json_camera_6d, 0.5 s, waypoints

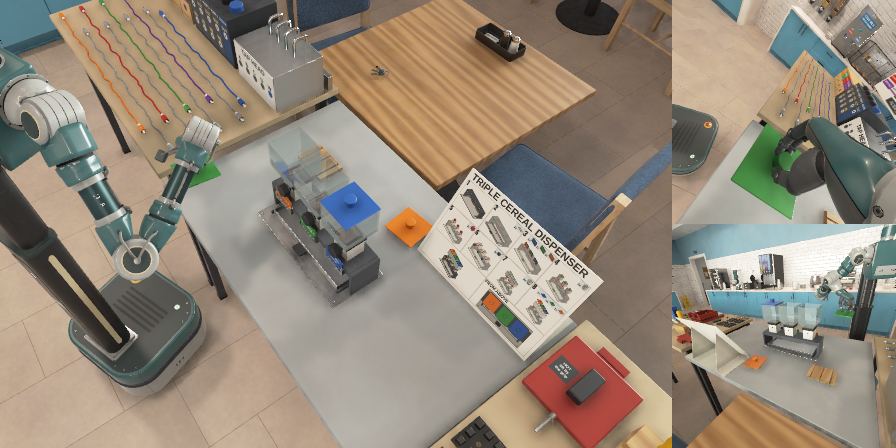R -390 -159 1452, 0 58 82, -58 -66 47, 17, tips 15 30 124, 24 60 125, 7 63 126, -9 41 58, -21 41 52. Base. Camera 1320, 0 -58 -82
{"arm": {"position": [-0.390, -0.159, 1.452], "rotation": [-0.811, 0.479, -0.335, -0.585, -0.662, 0.469], "gripper": 0.017, "thumb": [0.015, 0.030, 0.124], "index": [0.024, 0.060, 0.125], "middle": [0.007, 0.063, 0.126], "ring": [-0.009, 0.041, 0.058], "little": [-0.021, 0.041, 0.052]}, "base": [0.000, 0.000, 0.000]}

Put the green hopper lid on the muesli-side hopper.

{"arm": {"position": [-0.390, -0.226, 1.358], "rotation": [-0.811, 0.477, -0.339, -0.585, -0.662, 0.468], "gripper": 0.002, "thumb": [0.016, 0.039, 0.122], "index": [0.023, 0.057, 0.124], "middle": [0.006, 0.055, 0.123], "ring": [-0.010, 0.043, 0.056], "little": [-0.021, 0.042, 0.051]}, "base": [0.000, 0.000, 0.000]}
